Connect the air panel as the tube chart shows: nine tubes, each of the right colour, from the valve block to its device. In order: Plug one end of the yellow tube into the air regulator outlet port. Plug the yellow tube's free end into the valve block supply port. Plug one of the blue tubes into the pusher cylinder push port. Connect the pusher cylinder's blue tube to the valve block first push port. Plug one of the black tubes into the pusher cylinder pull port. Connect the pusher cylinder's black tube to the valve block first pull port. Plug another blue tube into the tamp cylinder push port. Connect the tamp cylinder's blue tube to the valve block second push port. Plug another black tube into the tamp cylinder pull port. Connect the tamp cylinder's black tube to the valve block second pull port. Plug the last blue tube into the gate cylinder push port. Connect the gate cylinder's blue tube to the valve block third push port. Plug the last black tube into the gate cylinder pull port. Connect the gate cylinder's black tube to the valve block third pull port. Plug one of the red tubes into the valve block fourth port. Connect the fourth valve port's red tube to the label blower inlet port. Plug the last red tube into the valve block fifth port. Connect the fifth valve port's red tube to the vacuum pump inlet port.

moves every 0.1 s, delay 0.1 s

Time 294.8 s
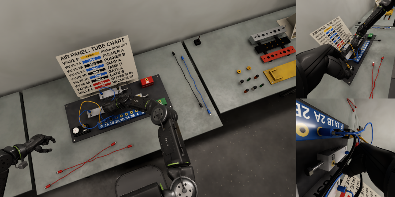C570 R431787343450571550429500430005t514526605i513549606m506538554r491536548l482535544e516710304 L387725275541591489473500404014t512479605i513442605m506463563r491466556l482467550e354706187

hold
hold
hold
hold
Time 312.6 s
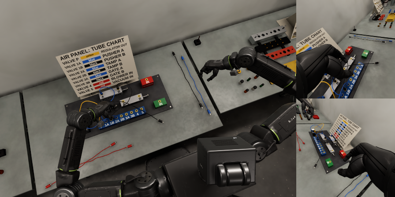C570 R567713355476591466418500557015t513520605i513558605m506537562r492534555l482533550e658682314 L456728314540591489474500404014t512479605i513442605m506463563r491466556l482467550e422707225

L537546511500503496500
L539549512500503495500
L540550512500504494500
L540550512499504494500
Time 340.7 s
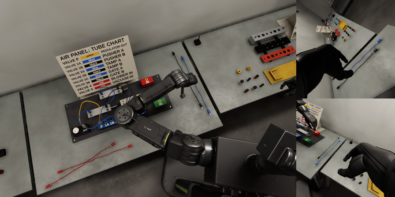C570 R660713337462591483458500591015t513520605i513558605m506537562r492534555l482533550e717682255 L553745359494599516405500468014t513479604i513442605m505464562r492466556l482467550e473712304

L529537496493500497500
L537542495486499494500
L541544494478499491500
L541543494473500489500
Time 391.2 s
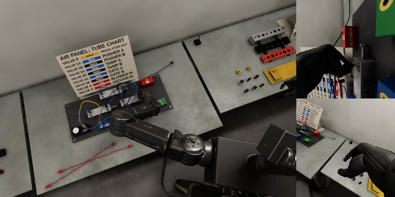C570 R660713337462591483458500591015t513520605i513558605m506537562r492534555l482533550e717682256 L483790362433571520482510402003t511471604i513448606m505462554r491464548l481466544e468706296

Lt502488496i502513496m500500499l501499499
Lt502487496i502514495
Lt502485495i502516494l500500499
L499501499t503485495i503516494
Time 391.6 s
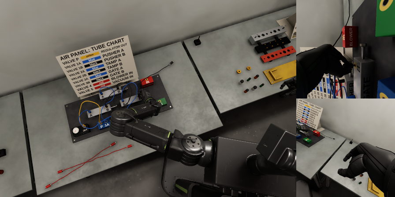C570 R660713337462591483458500591015t513520605i513558605m506537562r492534555l482533550e717682256 L483790362433571520482510402002t511470604i513448605m506462553r491464548l482465543e468706296

L499502498
L499503498
L500504498
L499505498
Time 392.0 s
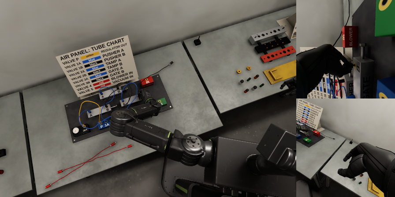C570 R660713337462591483458500591015t513520605i513558605m506537562r492534555l482533550e717682256 L483790362433571520482510402002t511470604i513448606m506462553r491464547l482465543e468706296

hold
L499503499
hold
hold
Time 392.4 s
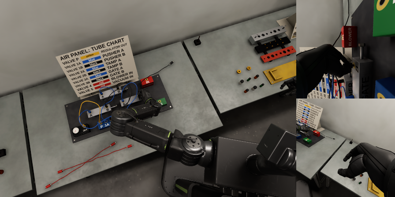C570 R660713337462591483458500591015t513520605i513558605m506537562r492534555l482533550e717682256 L483791362433571520482510402002t511470604i513448606m506462553r491464547l482465543e468707297

L499501499
L499500499
Lt502491497i501511496m500500502r500500501l500500501
L499500499t502500499i500502498m500500504r500501504l500501502
Lt501507500i499496500m500502507r500501505l501502506
Lt502508500i500495500m500501507l501501504
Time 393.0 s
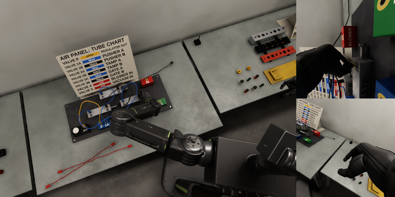C570 R660713337462591483458500591015t513520605i513558605m506537562r492534555l482533550e717682256 L483791362433571520482510402003t511471604i513448605m506463554r492464548l481465544e468707297

Lt501508501
Lt500504500r500500502l500500501
Lt500501500m500500502l500500501
L500498499
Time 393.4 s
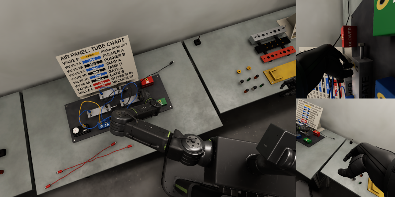C570 R660713337462591483458500591015t513520605i513558605m506537562r492534555l482533550e717682256 L483791362433571520482510402013t513479604i513443605m506464562r492465553l482467548e468707297

L500494500i500501500r500500501l500500501
L500488501l500500501
L500484501
L500483501r500501501
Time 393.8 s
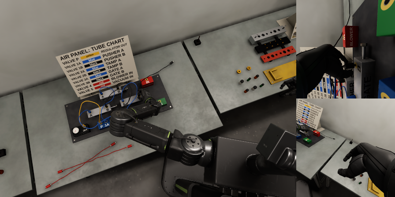C570 R660713337462591483458500591015t513520605i513558605m506537562r492534555l482533550e717682256 L483788362433571520482510402012t513478604i513443605m506464563r492465554l482467549e467705295

L500488500l501500501
hold
hold
hold
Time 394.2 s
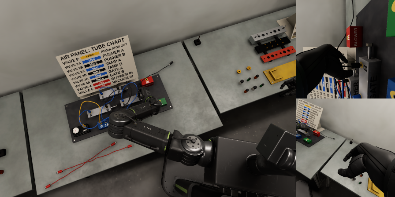C570 R660713337462591483458500591015t513520605i513558605m506537562r492534555l482533550e717682256 L483785363433571520482510402012t513478604i513443605m506464563r492466555l482467550e466704294

L499499500t500498500i500502500
L498498500t500496499i500504499
Lt501489497i501511497m500500498r500500498l500500498
Lt500497500i500504500m500499500r500500501l500501500
Lt500499501r500500501
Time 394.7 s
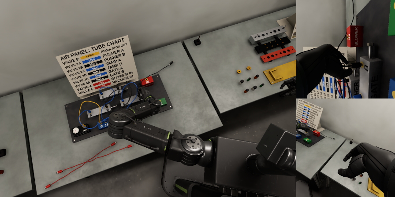C570 R660713337462591483458500591015t513520605i513558605m506537562r492534555l482533550e717682256 L482785363433571520482510402003t513472603i513450604m506464562r492466554l482467549e466704294

Lt499501502i499499502r500500501l500500501
Lt499499501i500503501
Lt500496500i501504500
Lt500495500i501506500
Lt500495500i501506500
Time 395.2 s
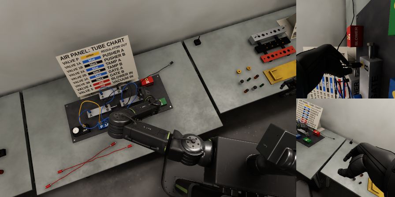C570 R660713337462591483458500591015t513520605i513558605m506537562r492534555l482533550e717682256 L482785363433571520482510402002t512472605i513452606m506463562r492466555l482467550e466704294

Lt500496500i500505499
Lt500495500i501507498
L500502499t500494500i501506498
L500504498t500495499i501504499
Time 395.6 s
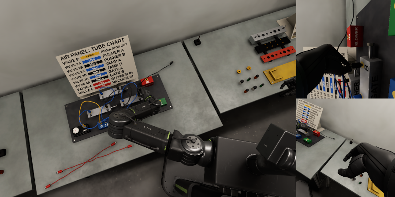C570 R660713337462591483458500591015t513520605i513558605m506537562r492534555l482533550e717682256 L482785363433571520482510402000t513469605i514456606m506463562r492466555l482467550e466704294

L499506498t501486495i502514495m500500499r500500499l500500499
L499506497t503477489i505523488m500500497r500500497l500500498
L499507498t504472486i506528484l501500498
L499507498i506527485m500500497l501500498
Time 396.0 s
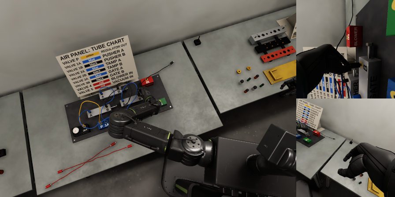C570 R660713336462591483458500591015t513520605i513558605m506537562r492534555l482533550e717682256 L483786363432571520482510402000t512467605i514458605m506463561r492466554l482467549e467704294

L498508498m500500497r500500498l501500498
L498508498r500500498
L498508498m500500497r500500498l500500498
L498508499r500500498l500500498
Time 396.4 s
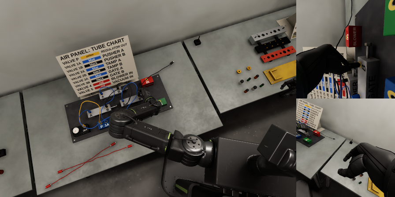C570 R660713336461591483458500591015t513520605i513558605m506537562r492534555l482533550e717682256 L483787362432571520482510402000t512467605i514458605m506463557r492466551l483467547e467705295

Lm500500498r500500498
Lm500500498r500500498l500500498
Lm500500498r500499498l500499498
Lm500500498
